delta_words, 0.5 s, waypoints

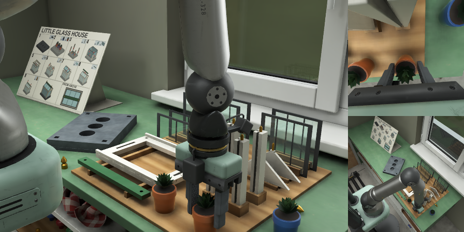R 55 382 597, 0 100 0, 70 0 -72, 51. Camera 1209, 0 32 95, 100 0 0

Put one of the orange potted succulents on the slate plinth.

R up 25 away 5 tipaway 0 close 15
